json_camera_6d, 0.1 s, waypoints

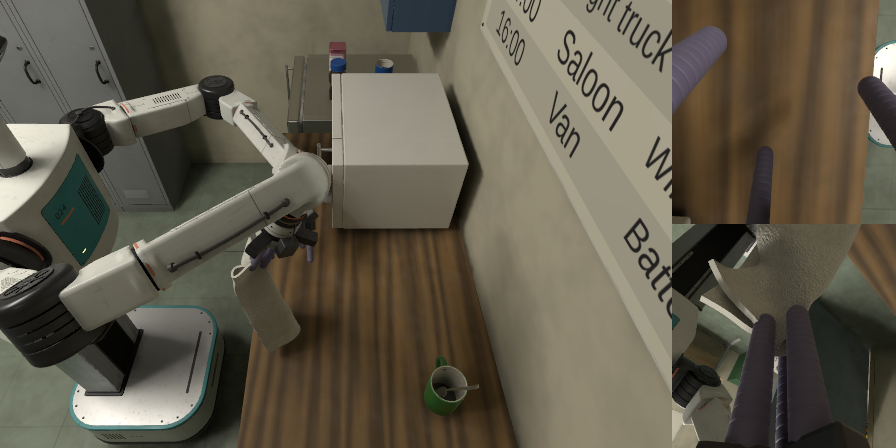R -158 76 834, -43 60 68, 90 28 33, 12. L -112 78 1143, 2 95 30, -97 9 -24, 110. Camera 1842, 0 -66 -75
{"right": {"position": [-0.158, 0.076, 0.834], "rotation": [-0.009, -0.753, 0.658, 0.900, 0.280, 0.333], "gripper": 0.012}, "left": {"position": [-0.112, 0.078, 1.143], "rotation": [0.258, 0.282, -0.924, -0.966, 0.093, -0.241], "gripper": 0.110}}

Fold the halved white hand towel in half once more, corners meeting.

{"right": {"position": [-0.151, 0.076, 0.836], "rotation": [-0.014, -0.751, 0.660, 0.871, 0.315, 0.377], "gripper": 0.006}, "left": {"position": [-0.112, 0.078, 1.143], "rotation": [0.258, 0.281, -0.924, -0.966, 0.092, -0.242], "gripper": 0.110}}
